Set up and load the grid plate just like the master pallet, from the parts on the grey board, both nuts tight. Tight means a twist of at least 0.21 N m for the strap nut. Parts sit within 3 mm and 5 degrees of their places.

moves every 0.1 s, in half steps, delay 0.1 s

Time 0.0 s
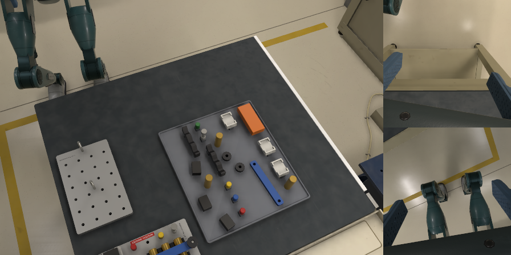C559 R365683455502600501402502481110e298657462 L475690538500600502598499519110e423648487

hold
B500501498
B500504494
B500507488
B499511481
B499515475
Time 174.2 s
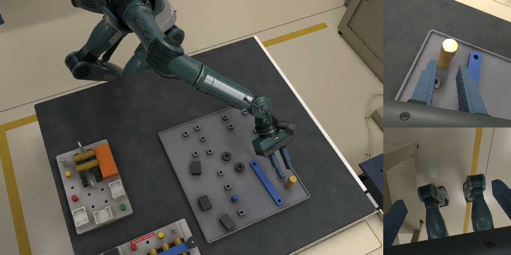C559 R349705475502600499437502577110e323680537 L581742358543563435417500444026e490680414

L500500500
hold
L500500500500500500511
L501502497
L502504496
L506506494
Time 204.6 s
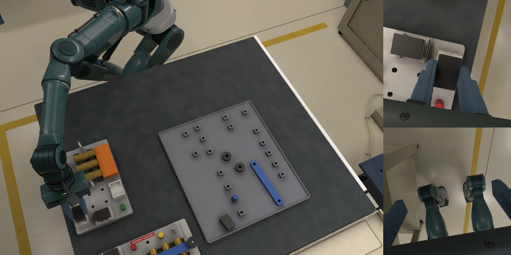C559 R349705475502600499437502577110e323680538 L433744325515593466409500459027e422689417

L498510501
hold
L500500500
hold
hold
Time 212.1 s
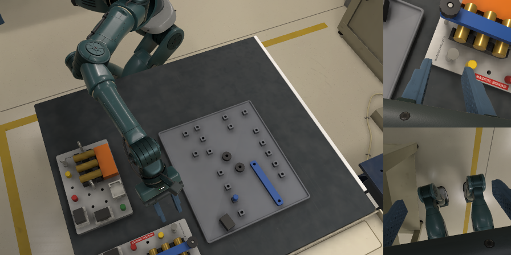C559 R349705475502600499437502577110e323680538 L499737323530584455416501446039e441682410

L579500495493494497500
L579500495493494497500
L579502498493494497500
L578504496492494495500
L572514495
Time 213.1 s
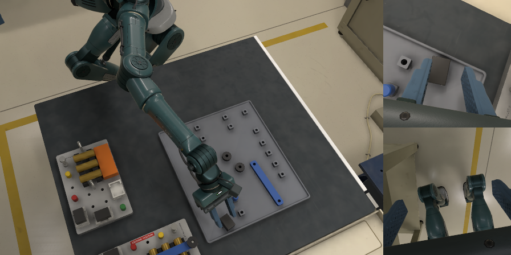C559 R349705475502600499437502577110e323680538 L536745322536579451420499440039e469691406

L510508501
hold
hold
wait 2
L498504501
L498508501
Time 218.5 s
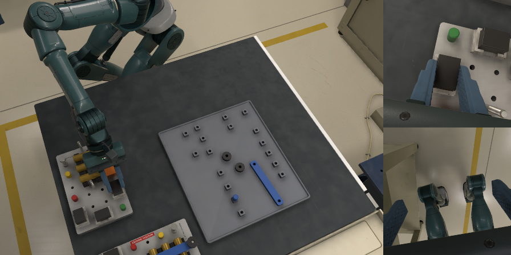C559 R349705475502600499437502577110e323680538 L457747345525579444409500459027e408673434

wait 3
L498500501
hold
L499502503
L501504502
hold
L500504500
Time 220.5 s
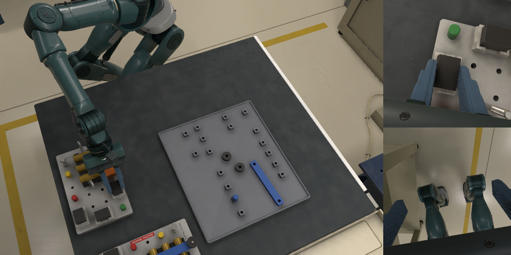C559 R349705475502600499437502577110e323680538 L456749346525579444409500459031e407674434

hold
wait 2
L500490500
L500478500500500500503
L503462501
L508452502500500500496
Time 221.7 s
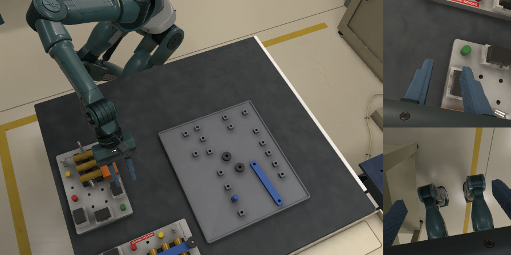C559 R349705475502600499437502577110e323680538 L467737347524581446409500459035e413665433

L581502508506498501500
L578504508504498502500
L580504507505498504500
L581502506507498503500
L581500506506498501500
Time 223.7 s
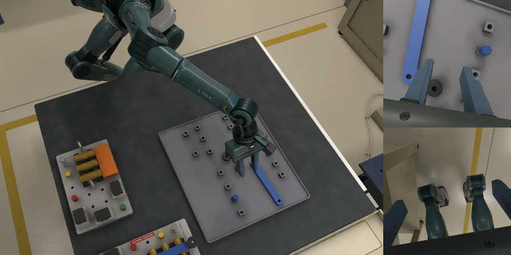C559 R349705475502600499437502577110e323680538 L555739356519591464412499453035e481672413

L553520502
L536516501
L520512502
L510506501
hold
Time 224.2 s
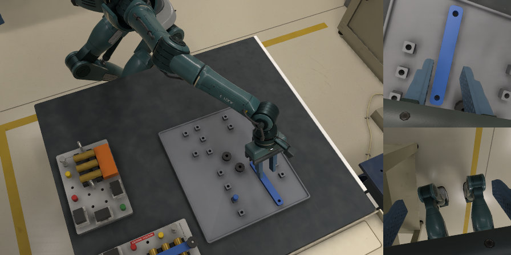C559 R349705475502600499437502577110e323680538 L568744358519592465412500452035e494681415

L500500500
hold
hold
L499504498
L501508497
L501514494
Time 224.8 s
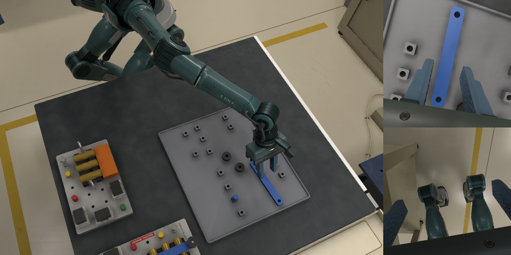C559 R349705475502600499437502577110e323680538 L568744358519592465412500452035e494681415

L503520493
L504526491
L504530491
L504528491
L503524493
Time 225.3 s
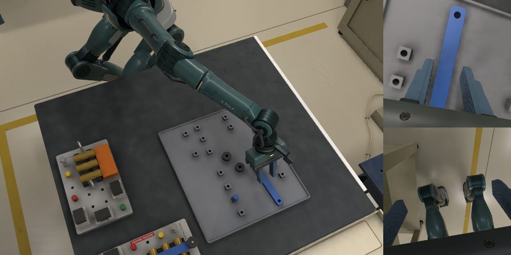C559 R349705475502600499437502577110e323680538 L569750355519592465412500452035e497685415

L501516494
L501510497
L501504497500502500500
hold
L500500500
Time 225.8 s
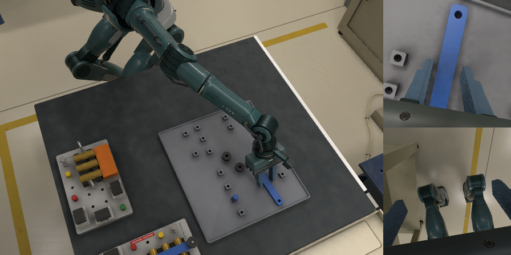C559 R349705475502600499437502577110e323680538 L569754354519592465412500452035e499688416

hold
L500500500500500500465
L500500500
hold
hold
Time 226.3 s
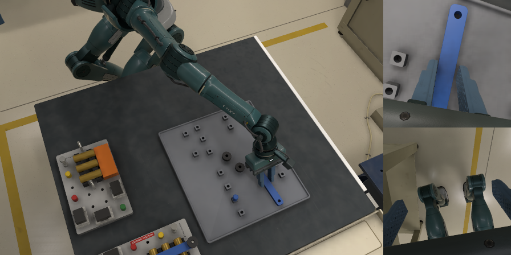C559 R349705475502600499437502577110e323680538 L569754354519592465412500453022e499688416

hold
hold
L498490501
L498480501
L497464502
L493452504
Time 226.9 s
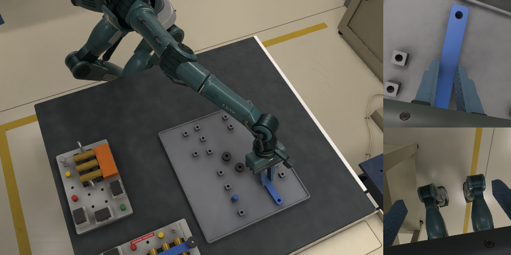C559 R349705475502600499437502577110e323680538 L569752354519592465412500453021e498687415

L487438506
L480430506
L463438504
L443456507
L429476507
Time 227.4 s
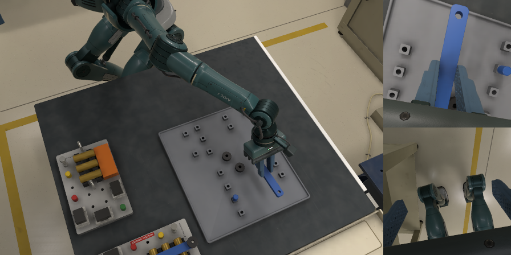C559 R349705475502600499437502577110e323680538 L564736356518592465412500453021e490677414

L422490507500502500500
L419498506
L419498506
L423498506503502501500
L423496506e439472512
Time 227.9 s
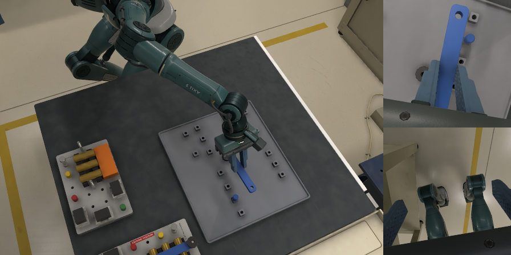C559 R349705475502600499437502577110e323680538 L543733357519591464412500453021e469666413

L423496506500502500500
L422496507
L422496507501502502500
L421496505
L422496504
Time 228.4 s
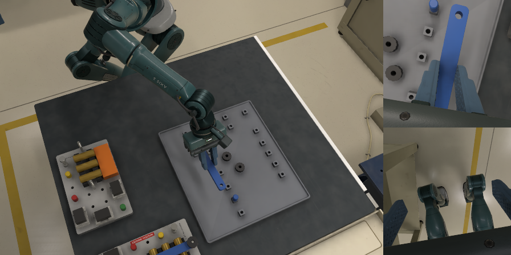C559 R349705475502600499437502577110e323680538 L522732358518592464411500455021e452660417

L423498506500502500500
L423498508
L423498508
L422498507500502500500
L422498507
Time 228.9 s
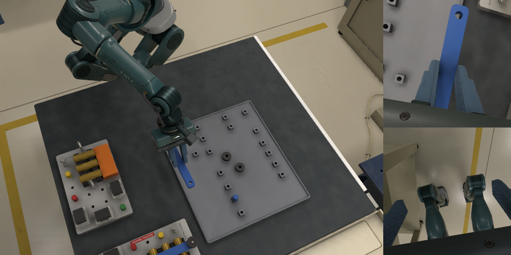C559 R349705475502600499437502577110e323680538 L500731359518592464410500456021e434659423

L420498508
L421500505501502502500
L422500504
L422500504
L421498505500502500500
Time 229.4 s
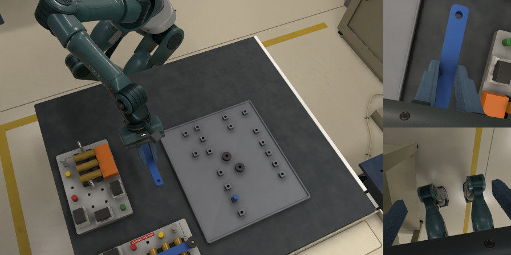C559 R349705475502600499437502577110e323680538 L479731361517592464409500458021e419660432

L420498508
L421496509
L420496508500502500500
L422496507
L422496507
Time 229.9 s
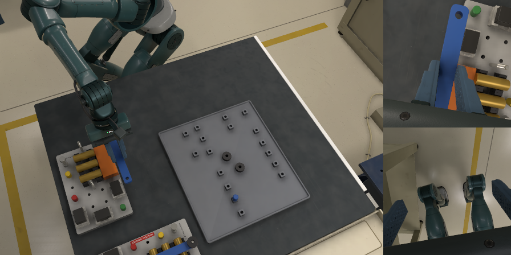C559 R349705475502600499437502577110e323680538 L457731362517592464409500459021e406664442

L422498507500502500500
L423502506
L437512502
L454524498
L470526497
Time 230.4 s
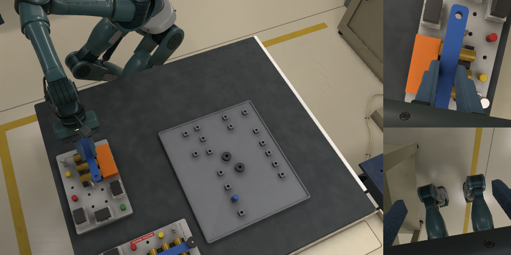C559 R349705475502600499437502577110e323680538 L437731363516592463409500460021e398670450

L483520499
L493510500
hold
hold
L501500502
L502502503
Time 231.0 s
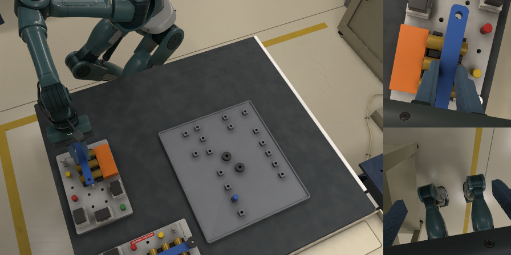C559 R349705475502600499437502577110e323680538 L432736363516592463408500460021e396673451

L502502503
L502502503
hold
hold
hold
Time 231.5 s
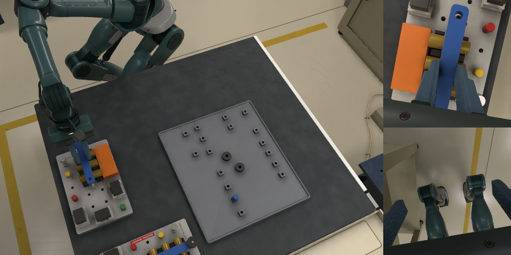C559 R349705475502600499437502577110e323680538 L433737363516592463408500460021e396673451

L497500499
hold
L497500499
L499502498
hold
L500502500
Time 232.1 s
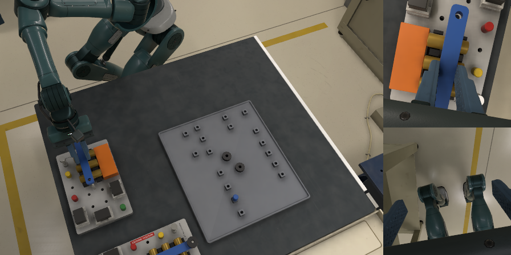C559 R349705475502600499437502577110e323680538 L432737363516592463408500460021e396673451

L500502500
L500504500
L500506500
hold
L500502500
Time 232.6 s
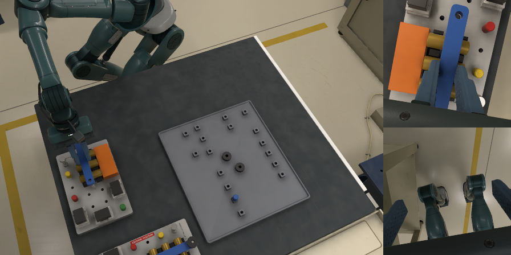C559 R349705475502600499437502577110e323680538 L432738363516592463408500460021e396674451

L500504500
L498506501
L498508501
L500508500
L500510500
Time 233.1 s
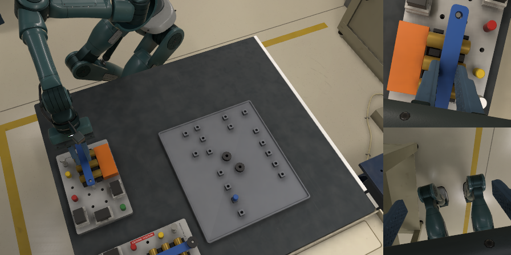C559 R349705475502600499437502577110e323680538 L432739363516592464408500460021e396674451

L500510500
L500510500
L500508500
L500508500
L500508500e503496498
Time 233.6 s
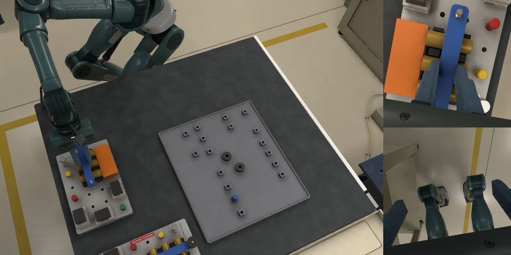C559 R349705475502600499437502577110e323680538 L432742363516592463408500460021e396676450

L500506500
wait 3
L500502500500500500515
L500502500500500500509
hold
hold
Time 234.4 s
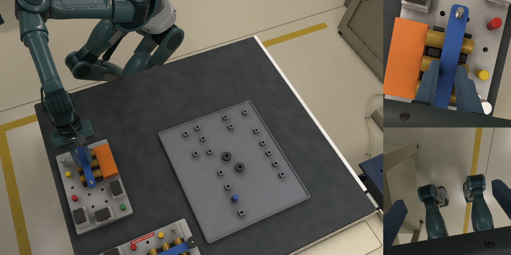C559 R349705475502600499437502577110e323680538 L432743363516592463408500460021e396675450

hold
hold
hold
hold
L500490500500500500509
L500478500
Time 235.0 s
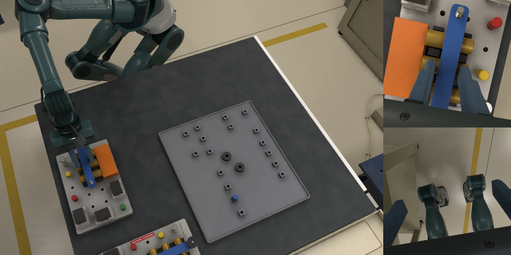C559 R349705475502600499437502577110e323680538 L432743363516592463408500460031e396675450

L500464500
L507454500501500502500
L529456501504498502500
L554468504507494503500
L573484507507494503500
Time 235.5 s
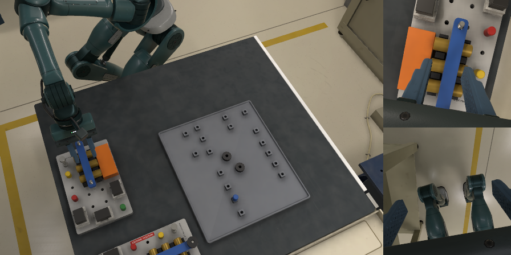C559 R349705475502600499437502577110e323680538 L436733364515592465409500459039e398671450

L579496509508494505500
L579502509508494505500
L577504506508494505500
L580508507508494505500
L581508508508494505500
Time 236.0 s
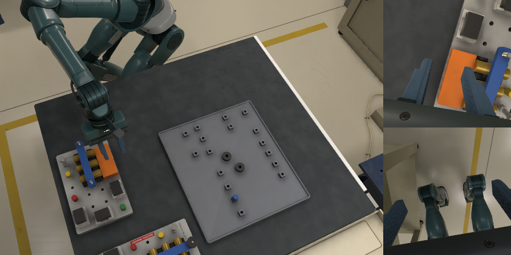C559 R349705475502600499437502577110e323680538 L457733366513595473411499454039e407665441

L581508508508494505500
L579506505507494503500e552486458
L579504505507494503500
L580502507508494505500
L580504507509494504500
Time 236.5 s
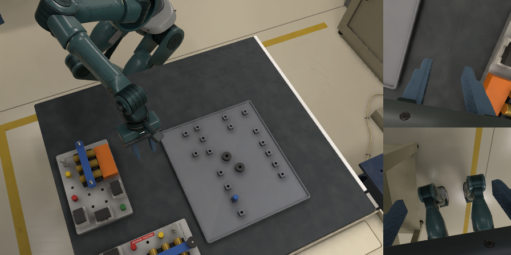C559 R349705475502600499437502577110e323680538 L479734368510597480414498448039e420661430

L581506506509494504500
L581506506507494503500
L581504506507494503500
L581502506508494505500
L580504507508494505500
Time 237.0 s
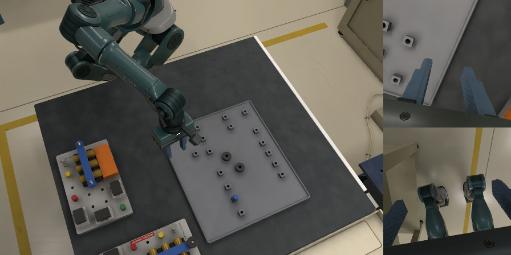C559 R349705475502600499437502577110e323680538 L502735371507599488417499444039e437661420

L580504507508492505500
L580504507507492503500
L580506507508494505500
L579508505508494505500
L574520505507494503500
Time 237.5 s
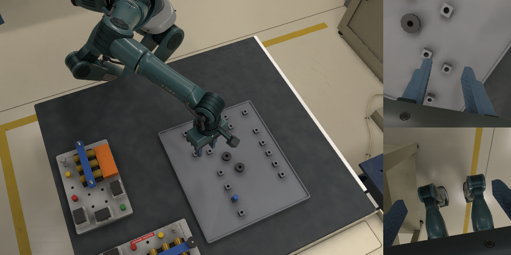C559 R349705475502600499437502577110e323680538 L523737373502600496421499439039e458665414

L566532508
L555540508
L543538504
L529530501
L517522501
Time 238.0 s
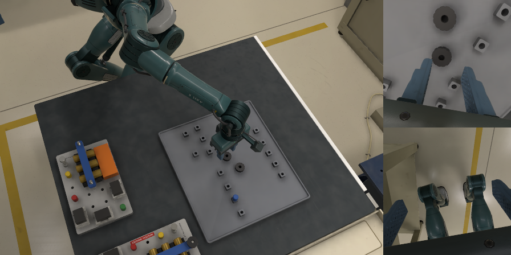C559 R349705475502600499437502577110e323680538 L539746375502600498422500437039e474672411

L508512502
hold
hold
L500504500
L498508501
L498516504
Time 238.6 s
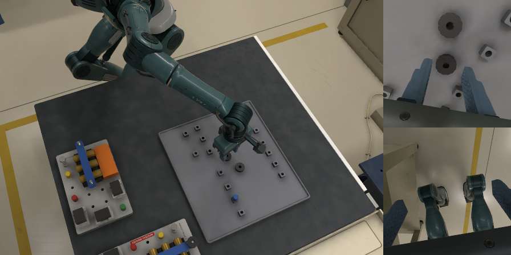C559 R349705475502600499437502577110e323680538 L540748375502600498422500437039e476674411

L498520504
L498522504
L498522504
L498518504
L499512503
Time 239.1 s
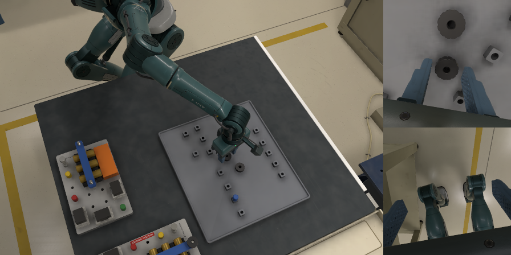C559 R349705475502600499437502577110e323680538 L540753376502600498422500437039e476675410

hold
L500502500
hold
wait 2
L502500499
hold
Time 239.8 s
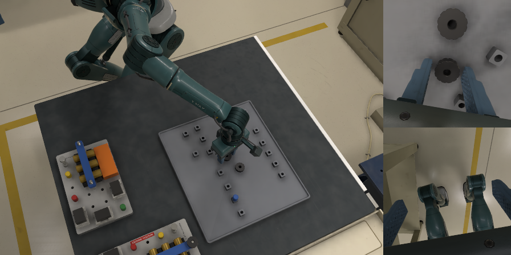C559 R349705475502600499437502577110e323680538 L540755376502600498422500437039e476676410

hold
hold
L500500500500500500461
hold
hold
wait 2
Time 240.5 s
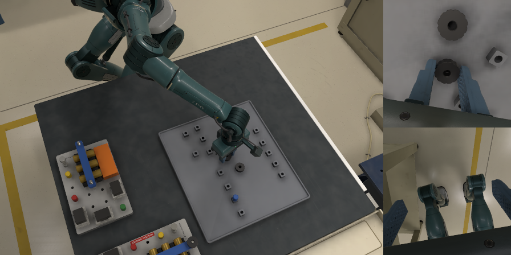C559 R349705475502600499437502577110e323680538 L540755376502600498422500437029e476676410

hold
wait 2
L500490500
L498480501
L497464502
L494450501
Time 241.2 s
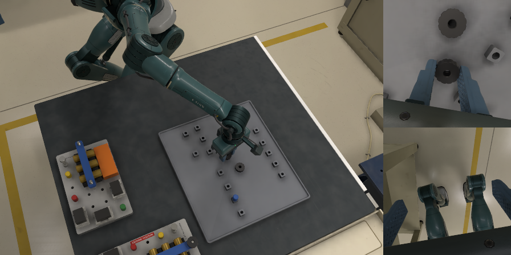C559 R349705475502600499437502577110e323680538 L540752376502600498422500437029e476675411

L484436501
L473432503
L454442503
L438460503500498500500
L427480503
